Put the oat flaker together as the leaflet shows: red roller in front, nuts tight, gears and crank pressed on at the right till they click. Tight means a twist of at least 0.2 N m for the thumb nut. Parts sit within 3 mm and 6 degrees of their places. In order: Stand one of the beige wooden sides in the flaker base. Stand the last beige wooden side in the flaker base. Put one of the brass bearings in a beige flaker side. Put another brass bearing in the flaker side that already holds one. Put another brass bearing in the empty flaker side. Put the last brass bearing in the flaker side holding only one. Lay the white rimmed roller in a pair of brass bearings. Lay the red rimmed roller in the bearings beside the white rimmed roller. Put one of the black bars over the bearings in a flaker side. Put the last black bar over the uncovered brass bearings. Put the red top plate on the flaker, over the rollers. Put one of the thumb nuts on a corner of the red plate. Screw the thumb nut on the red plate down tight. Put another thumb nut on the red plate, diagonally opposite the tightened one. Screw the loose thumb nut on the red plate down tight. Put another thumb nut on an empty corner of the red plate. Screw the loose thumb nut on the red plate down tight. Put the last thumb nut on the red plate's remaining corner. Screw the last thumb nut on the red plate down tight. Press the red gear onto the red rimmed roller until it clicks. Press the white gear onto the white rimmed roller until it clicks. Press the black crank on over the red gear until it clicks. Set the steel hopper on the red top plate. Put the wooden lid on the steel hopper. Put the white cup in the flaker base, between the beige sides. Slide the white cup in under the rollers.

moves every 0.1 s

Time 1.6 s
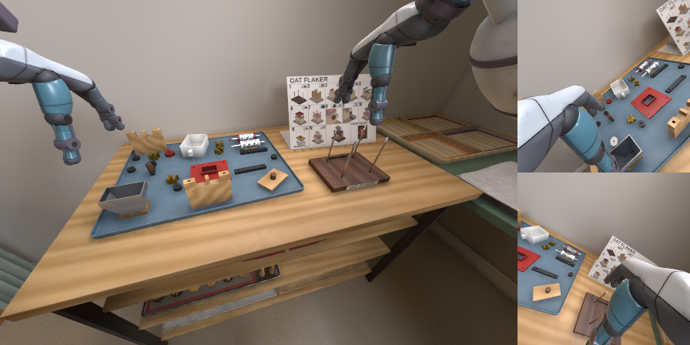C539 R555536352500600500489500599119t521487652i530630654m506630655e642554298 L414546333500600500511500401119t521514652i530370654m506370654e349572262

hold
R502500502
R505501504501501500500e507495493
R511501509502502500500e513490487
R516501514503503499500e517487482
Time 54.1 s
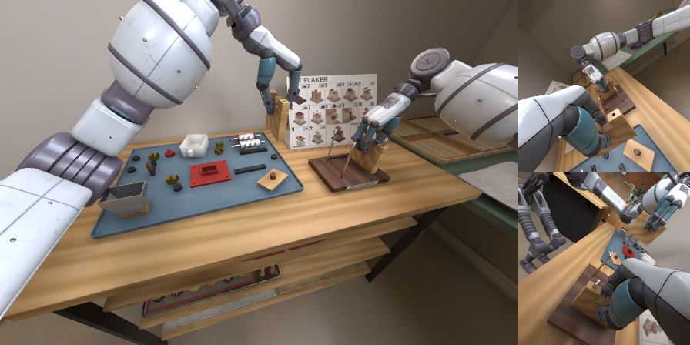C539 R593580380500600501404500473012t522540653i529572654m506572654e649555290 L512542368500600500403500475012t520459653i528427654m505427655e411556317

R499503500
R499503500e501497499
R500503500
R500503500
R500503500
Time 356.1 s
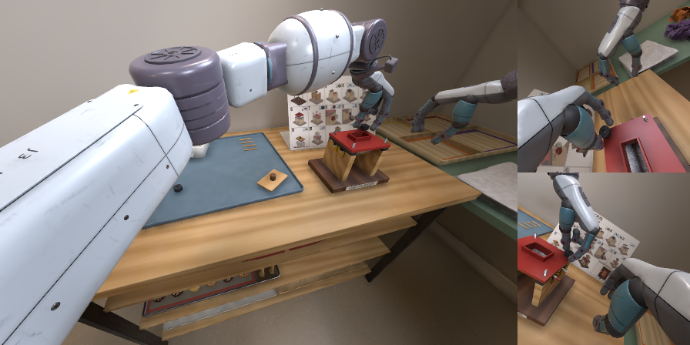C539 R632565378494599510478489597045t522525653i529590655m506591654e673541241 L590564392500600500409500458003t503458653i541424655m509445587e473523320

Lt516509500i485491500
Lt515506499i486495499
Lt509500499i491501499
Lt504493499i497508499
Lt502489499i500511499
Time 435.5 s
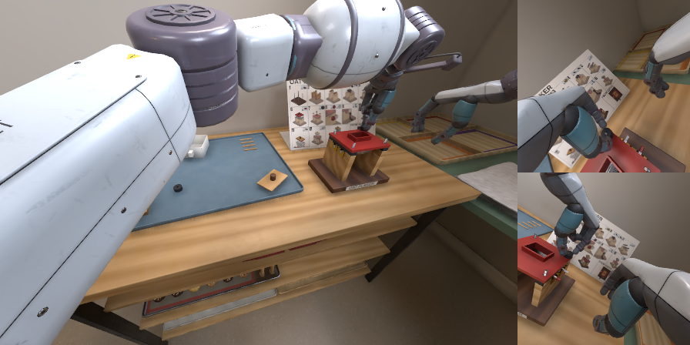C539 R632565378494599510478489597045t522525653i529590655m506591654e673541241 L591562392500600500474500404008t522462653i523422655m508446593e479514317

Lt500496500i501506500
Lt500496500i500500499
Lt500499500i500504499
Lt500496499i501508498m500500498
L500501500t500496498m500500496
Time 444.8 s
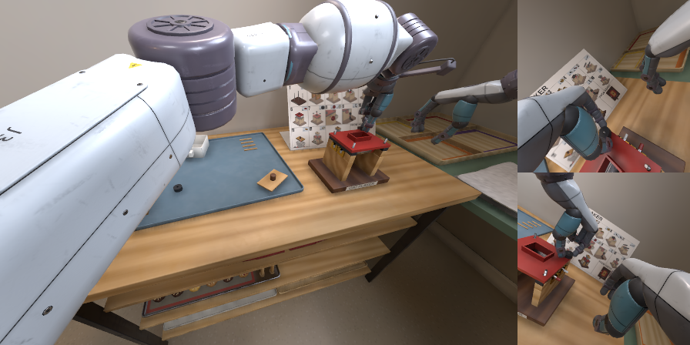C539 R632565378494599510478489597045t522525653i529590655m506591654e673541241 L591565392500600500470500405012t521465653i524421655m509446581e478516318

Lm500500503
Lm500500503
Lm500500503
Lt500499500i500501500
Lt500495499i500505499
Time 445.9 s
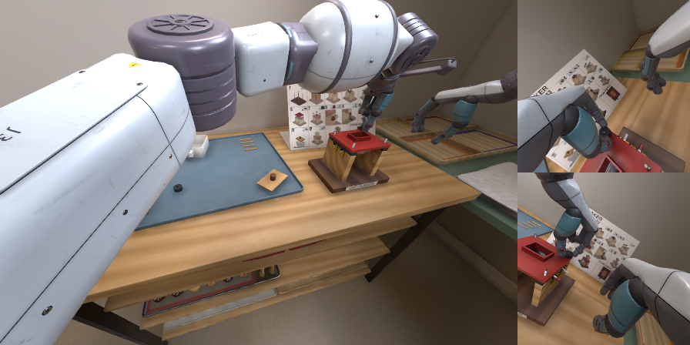C539 R632564378494599510478489597045t522525653i529590655m506591654e673541241 L591564392500600500470500405008t520463653i526422655m509446587e478516318

Lt494489498i506511497
Lt493488498i506512497m500500501
Lt494487498i505513497
Lt495486498i504514497
L498501502t496486498
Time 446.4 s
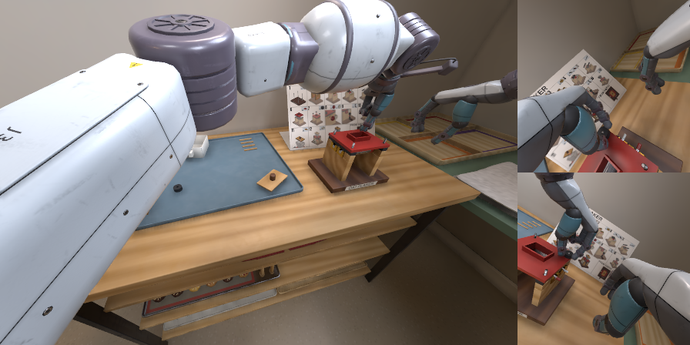C539 R632564378494599510478489597045t522525653i529590655m506591654e672541241 L591564392500600500470500405001t512460654i536431654m509446588e478516318

Lt492496499i503500501
Lt491498499i505497501
Lt492499498i504496500
L499500502t500503499i500494500
Lt508508500i492491500
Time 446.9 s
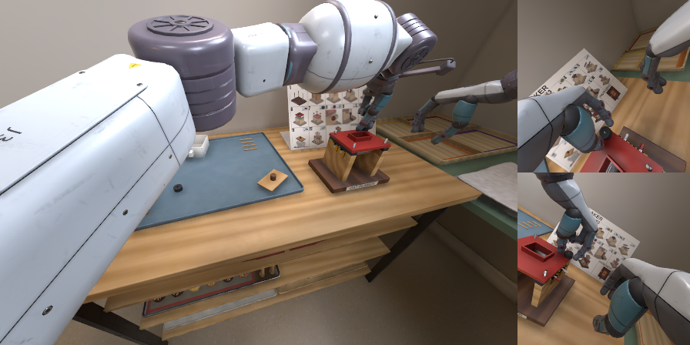C539 R632565378494599510478489597045t522525653i529590655m506591654e673541241 L590565393500600500470500405003t504459653i540426655m509446588e478516318

Lt514510500i486491500
Lt515508500i485494500
Lt510501500i491500500
L500500500t505494499i496506499
Lt502489498i500511498
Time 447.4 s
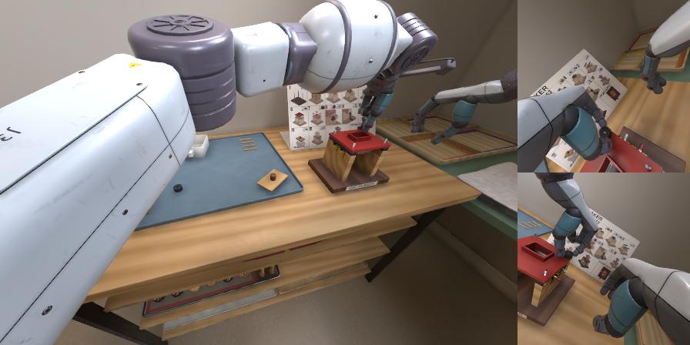C539 R632565378494599510478489597045t522525653i529590655m506591654e673541241 L590564392500600500470500405010t521464653i524422655m509446588e478516318

Lt500490498i501511498
Lt499491498
Lt498491498i503509498
Lt497490498i505510497
Lt495489498i506510497
Lt494488498i506511497
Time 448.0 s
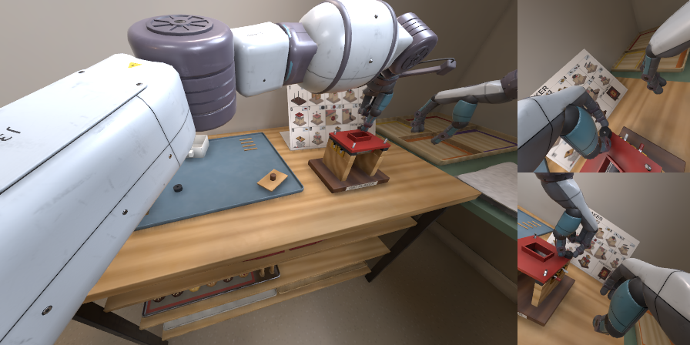C539 R632565378494599510478489597045t522525653i529590655m506591654e673541241 L590564392500600500470500405007t517462653i529424655m509446588e478516318

Lt494487499i505512498
Lt495486499i504513498
Lt496486498i502513497
Lt492495499i503503500
Lt491497498i504499500
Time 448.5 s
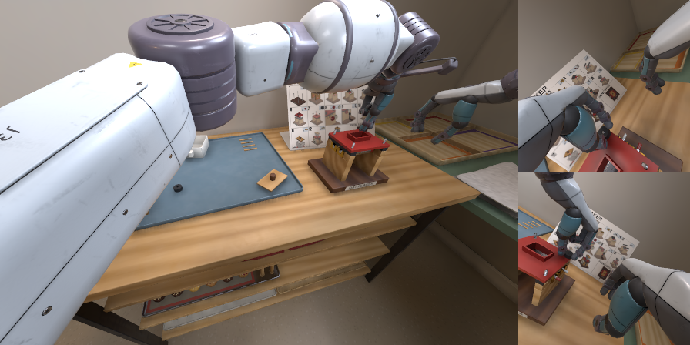C539 R632564378494599510478489597045t522525653i529590655m506591654e673541241 L591564392500600500470500405001t508459654i538431655m509446588e478516318

Lt491499498i505497500
Lt497501499i502495500
Lt505507500i495492500
Lt513510500i488491500
Lt517509500i485492500
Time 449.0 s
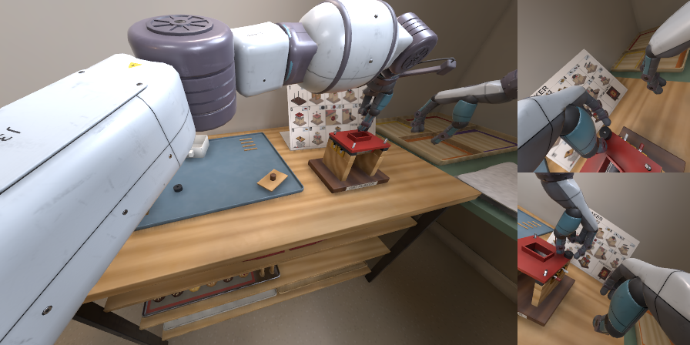C539 R632564378494599510478489597045t522525653i529590655m506591654e673541241 L591564392500600500470500405011t512465653i533421655m509446588e478516318

Lt513504500i489497500
Lt507497499i494504499
Lt503491499i499510499
L500499500t501489498i500511498
Lt499491499i501510498
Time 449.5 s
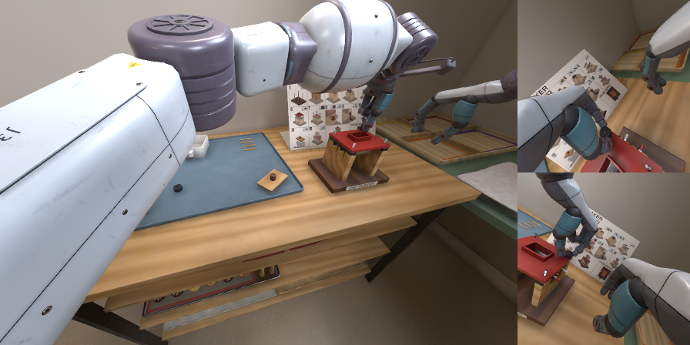C539 R632565378494599510478489597045t522525653i529590655m506591654e673541241 L591564392500600500470500405009t521464653i524423655m509446588e478516318

Lt498491499i502509498
Lt497490498i504510497
L500500500t495489498i505510497
Lt494489498i506511497
Lt494487498i506512497
Lt495486498i505513498
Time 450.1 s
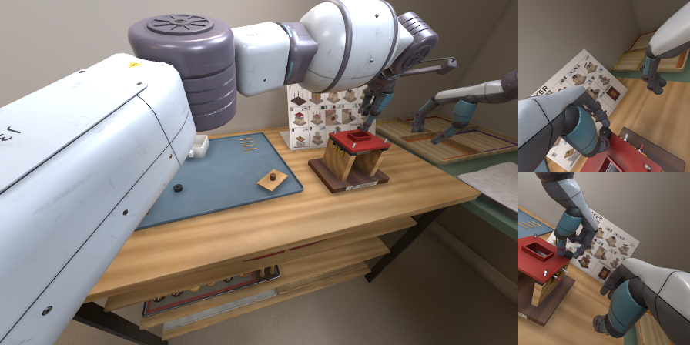C539 R632564378494599510478489597045t522525653i529590655m506591654e673541241 L591564392500600500470500405006t515462654i534425655m509446588e478516318

Lt495486498i503513498
Li500511498
Lt492496499i503500500
Lt490498499i505496500
L498501503t492499499i504495500
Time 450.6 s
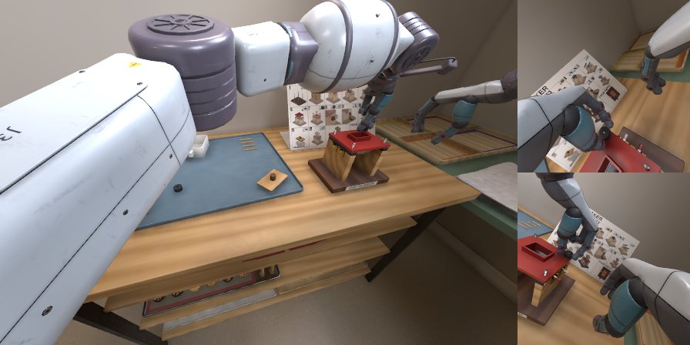C539 R632565378494599510478489597045t522525653i529590655m506591654e673541241 L591564392500600500470500405000t504458653i540429655m509446588e478516318

Lt501504499i499493500
Lt510508499i491491500
Lt516509500i486491500
Lt515506500i487495500
Lt509500500i492501500
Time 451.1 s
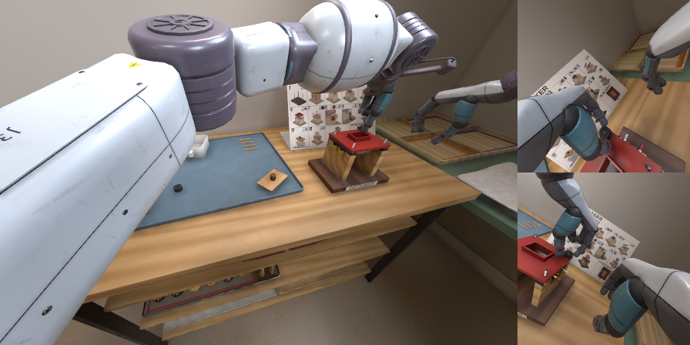C539 R632564378494599510478489597045t522525653i529590655m506591654e673541241 L591564393500600500470500405014t519467653i526418655m509446588e478516318

Lt504493499i496508499
Lt502489498i500511498
Lt499490498i501510498
Li502509498
Lt497491498i503510498
Lt496490498i504510497
Lt495489498i506511497
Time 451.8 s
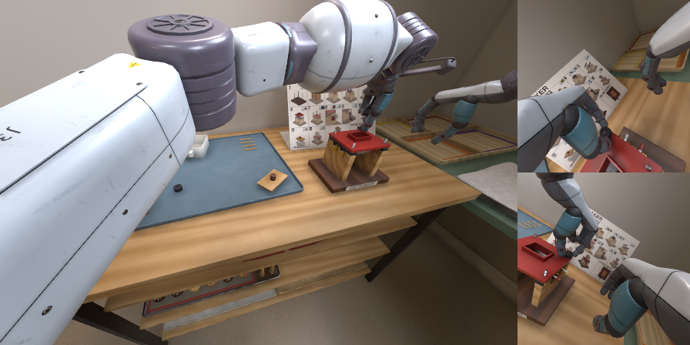C539 R632565378494599510478489597045t522525653i529590655m506591654e673541241 L591564393500600500470500405008t519463653i526423655m509446588e478516318

Lt494488498i506511497
Lt494487499i505512498
Lt495486499i504513498
Lt497486498i502513497
Lt494495499i503504499
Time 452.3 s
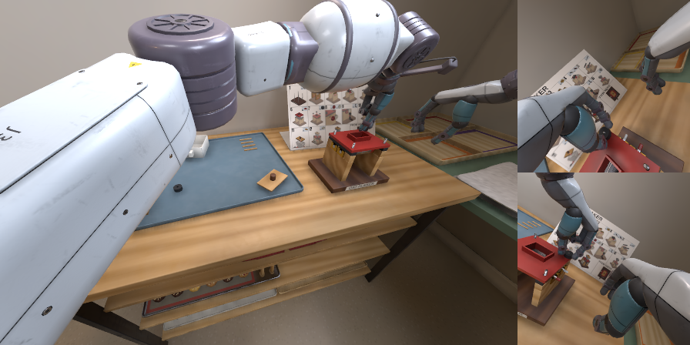C539 R632564378494599510478489597045t522525653i529590655m506591654e673541241 L591564392500600500470500405000t510459654i537431655m509446588e478516318

Lt493498499i504499500
Lt493499499i505496500
L499500502t498502499i501494500
L500499500t506507499i494492500
Lt514510500i487491500
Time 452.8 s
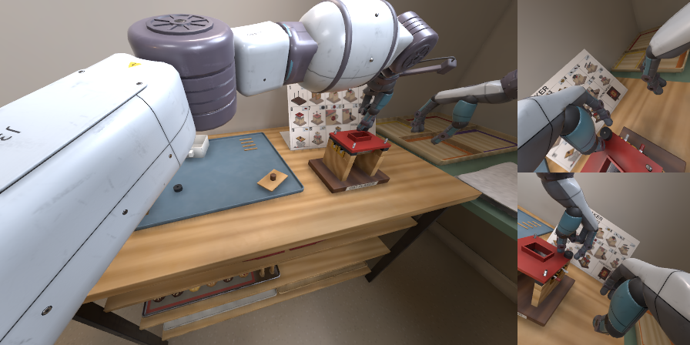C539 R632565378494599510478489597045t522525653i529590655m506591654e673541241 L591564392500600500470500405007t507462653i537423655m509446588e478516318

Lt516508500i485493500
Lt511503500i489498500
Lt506495499i495505499
Lt503490499i499510499
Lt502489498i501511498
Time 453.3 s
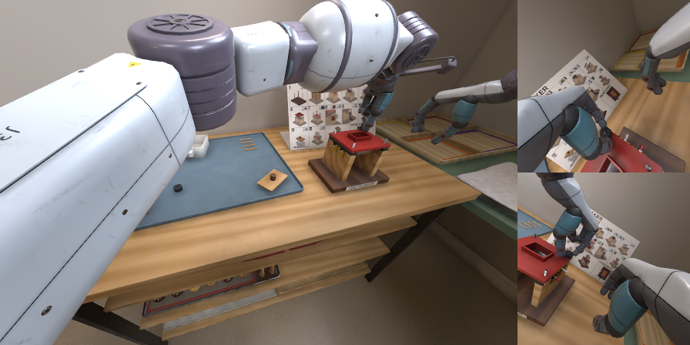C539 R632565378494599510478489597045t522525653i529590655m506591654e673541241 L591564392500600500470500405010t521464653i524422655m509446588e478516318

Lt499490498
Lt498491498i503510498
Lt496490498i504510497
Lt495489498i505511497
Lt495488498i506512497
Lt495487499i505512498
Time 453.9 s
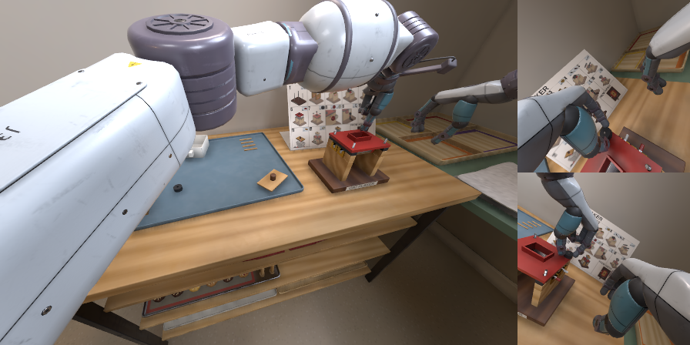C539 R632565378494599510478489597045t522525653i529590655m506591654e673541241 L591564392500600500470500405007t516462653i530424655m509446588e478516318

Lt495487499i504513498
Lt496486498i502513497
hold
Lt494497498i504501499
Lt492500499i505497500
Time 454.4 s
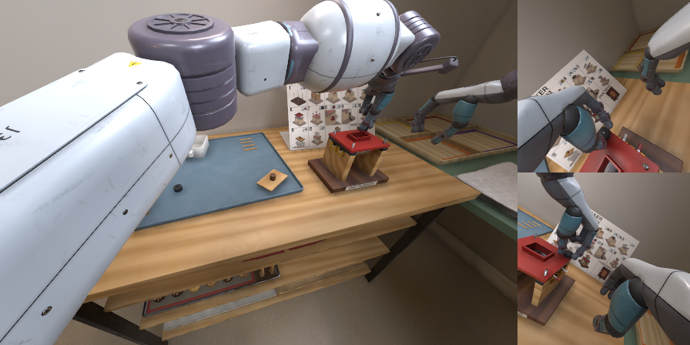C539 R632564378494599510478489597045t522525653i529590655m506591654e673541241 L591564392499600500470500405000t507458653i538431654m509446588e478515318

Lt494501499i503495500
Lt502505500i497493501
Lt511508500i489491500
Lt516509500i485492500
Lt514505500i488496500
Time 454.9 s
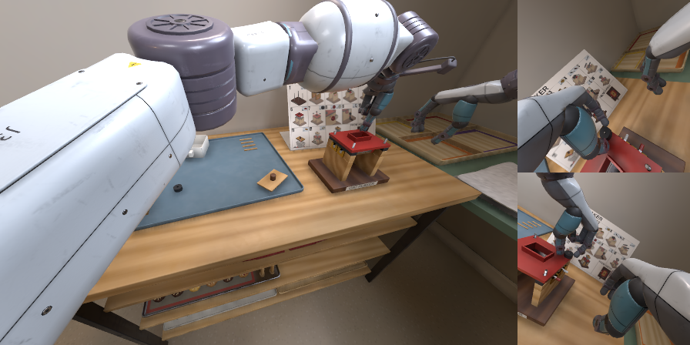C539 R632564378494599510478489597045t522525653i529590655m506591654e673541241 L591564392500600500470500405014t516466653i528419655m509446588e478516318

Lt508499499i493502499
Lt504492499i498509499
Lt502489498i500511498
Lt499490498i501510498
Li502510498
Lt497490498i504510497
Lt496489498i505511497
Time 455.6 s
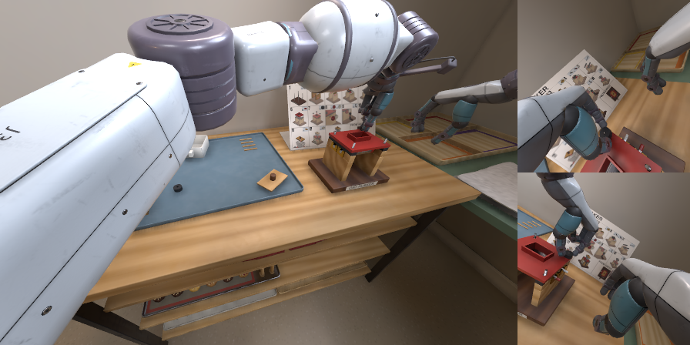C539 R632565378494599510478489597045t522525653i529590655m506591654e673541241 L591564392500600500470500405009t520464653i525422655m509446588e478516318

Lt494488498i506511497
Lt495488499i506512498
Lt495487499i505513498
Lt496487499i503513498
Lt497487498i501513497
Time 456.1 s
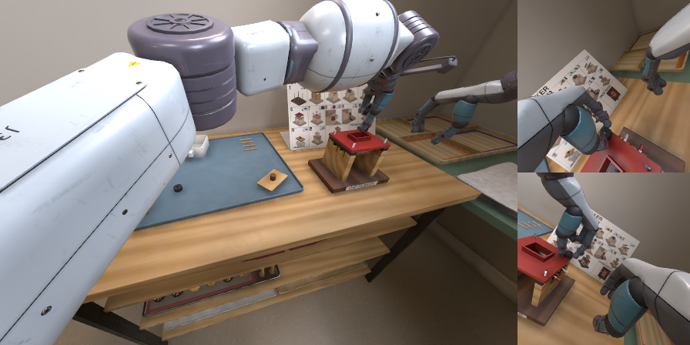C539 R632564378494599510478489597045t522525653i529590655m506591654e673541241 L591564392500600500470500405003t511460654i536427656m509446588e478515318

Lt499490498i500509497
Lt496495499i502502499
Lt493499499i505496500
Lt493500499i504495501
Lt500504499i499492500
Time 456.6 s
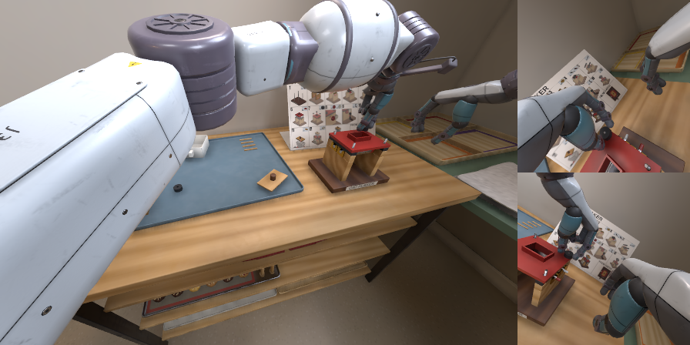C539 R632565378494599510478489597045t522525653i529590655m506591654e673541241 L591564392500600500470500405000t503458653i541429655m509446588e478516318

Lt509509499i491491500
Lt515510500i485491500
Lt501500500i499500500
Lt499498500i502501500m500500501
Lt505500500i497498500m500500504
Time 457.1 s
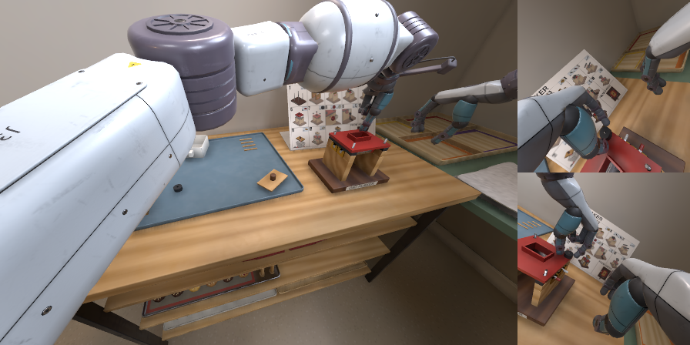C539 R632564378494599510478489597045t522525653i529590655m506591654e673541241 L591564392500600500470500405010t511464653i534422655m509446588e478516318

Lt511504500i490495500m500500505
Lt509500500i492499500
Lt504502500i496498500
Lt501503500i497497500
L500501500t501504500
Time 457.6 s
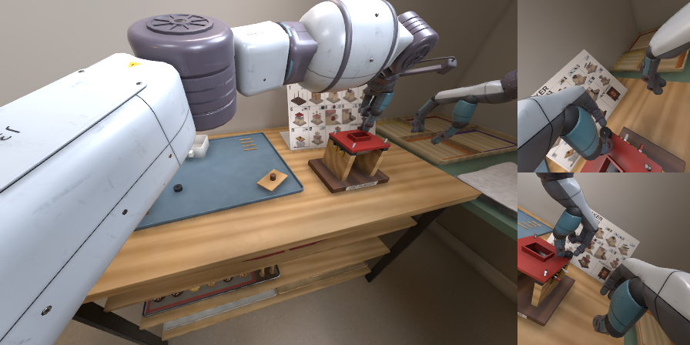C539 R632564378494599510478489597045t522525653i529590655m506591654e673541241 L591564392500600500470500405015t521467653i524417655m509446593e478516318

hold
Lt500501500
hold
L499500499
L499501500
L499501500
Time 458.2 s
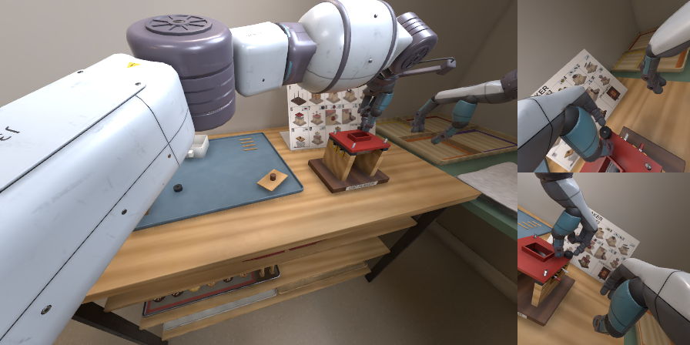C539 R632564378494599510478489597045t522525653i529590655m506591654e673541241 L590564392500600500470500405019t521470653i523415655m509446593e477516318

L500501500
L500501500
hold
L500501500
L500501500
hold
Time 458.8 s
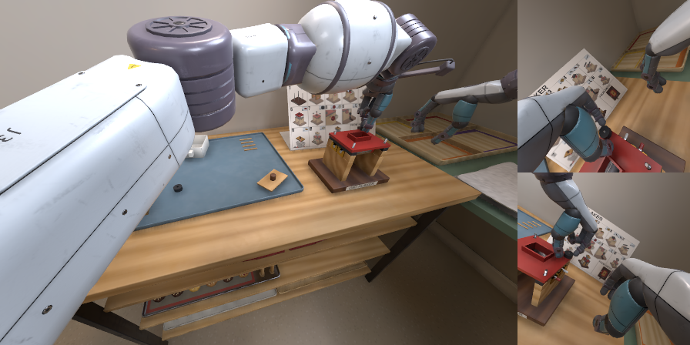C539 R632564378494599510478489597045t522525653i529590655m506591654e673541241 L590565392500600500470500405019t521470653i523414655m509446593e477516318

L500501500
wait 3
L500500500
L500499499
L501498499
hold
L501498500
L500499500
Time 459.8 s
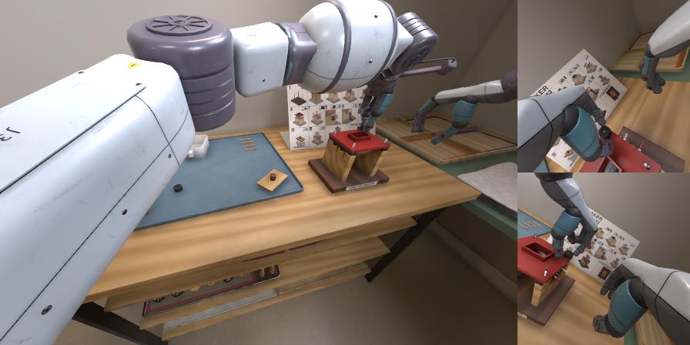C539 R632565378494599510478489597045t522525653i529590655m506591654e673541241 L590564392500600500470500405019t521469653i522415655m509446593e477516318

hold
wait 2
Lt500496500i501505500
Lt500495500i501506500
Lt500495500i501506500
Lt500496500
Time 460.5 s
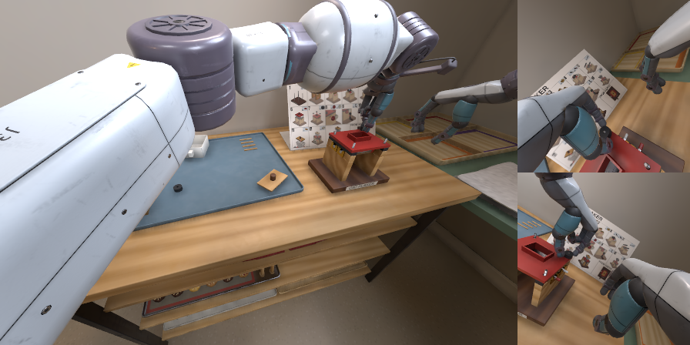C539 R632565378494599510478489597045t522525653i529590655m506591654e673541241 L590564392500600500470500405012t522465653i523419655m509446593e477516318

Lt500496500i500501499
Lt499500500i500503499
Lt500497499i501507499m500500499
Lt500493498i501511498m500501496
Lt501490497i502513497
Lm500500496
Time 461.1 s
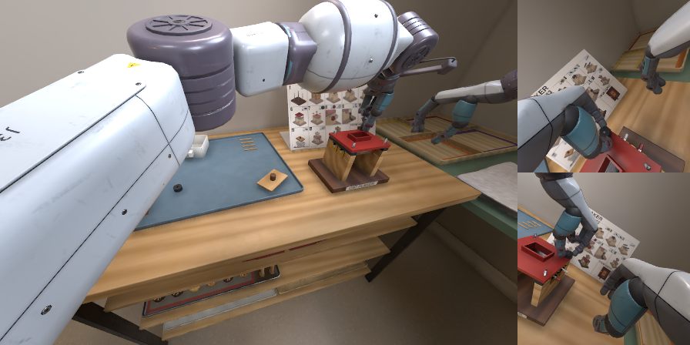C539 R632565378494599510478489597045t522525653i529590655m506591654e673541241 L590564392500600500470500405009t521463653i523421655m509447590e477516318

Lt501490498i502513497m500500496
Lm500500496
Lm500500496
L500500500m500500496
hold
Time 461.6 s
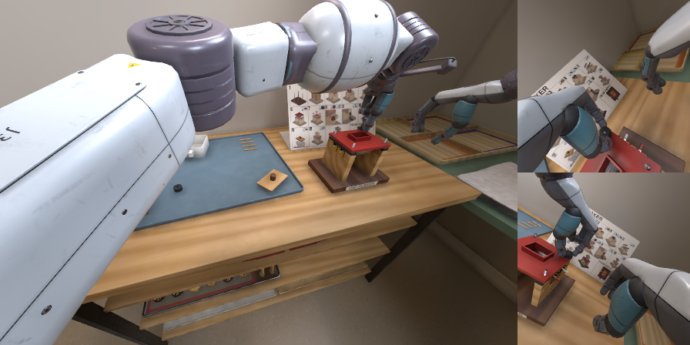C539 R632565378494599510478489597045t522525653i529590655m506591654e673541241 L591564392500600500470500405009t521463653i524421655m509446583e477516318

Lm500500496
hold
hold
Lm500499498
hold
L500500500
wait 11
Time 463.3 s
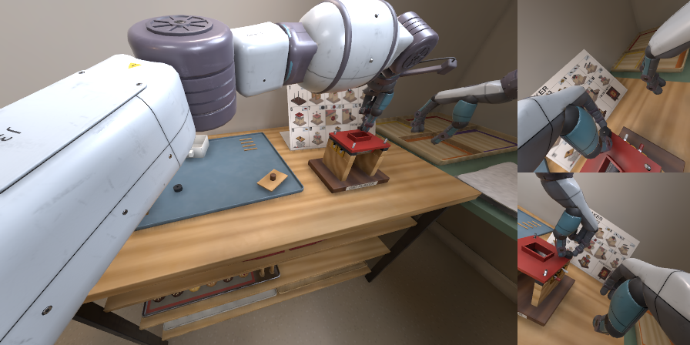C539 R632565378494599510478489597045t522525653i529590655m506591654e673541241 L591564392500600500470500405010t521463653i524422655m509445579e478516318

L500500500500503500500
L500500500500509500500
L500500500500514500500
L500500500500516500500
L500500499499516499500
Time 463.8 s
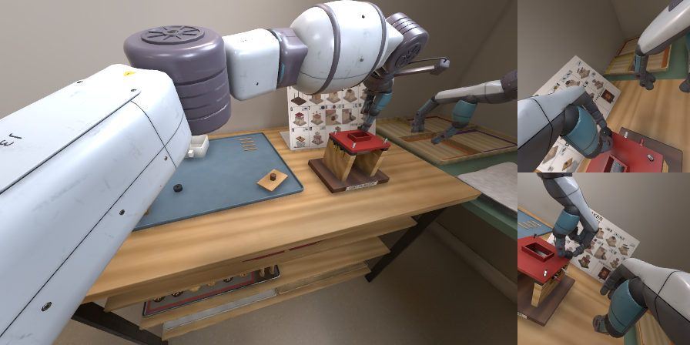C539 R632565378494599510478489597045t522525653i529590655m506591654e673541241 L591564392499600501454500411009t523463653i523422655m509445579e474518319

L500500499499516499500t498493498i501508498m500499500
L500500500500516500500t498496499i501505499m500499501
L500500500500516500500i501507498
L500500500500516500500i501506498m500500502
L500500500500494500500
